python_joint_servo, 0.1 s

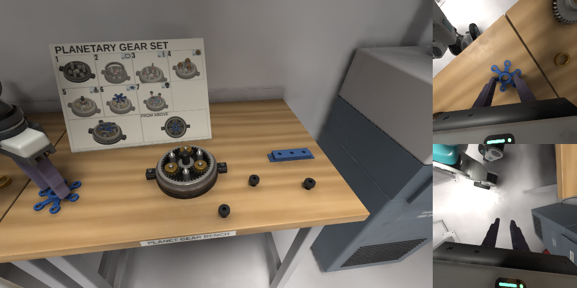R joints -42 103 63 132 -69 99 -42, 302 -312 968, 0 0 -100, 99 10 0, 30. L joints 114 105 -105 118 88 -100 13, 287 499 881, 0 0 -100, 0 100 0, 52. Torso joints 293. Base. Head 22 40. Camera 149 32 1272, 71 29 -65, 38 -93 0
right.servo_j([-0.727, 1.790, 1.101, 2.312, -1.207, 1.719, -0.728])
right.gripper.move(0.030)
left.servo_j([1.984, 1.839, -1.829, 2.057, 1.537, -1.746, 0.228])
left.gripper.move(0.052)
torso.move(0.293)
base.move(0.000, 0.000, 0.000)
head.move(0.387, 0.702)

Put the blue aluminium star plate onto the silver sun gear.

left.servo_j([1.966, 1.847, -1.846, 2.062, 1.523, -1.713, 0.226])
head.move(0.386, 0.702)
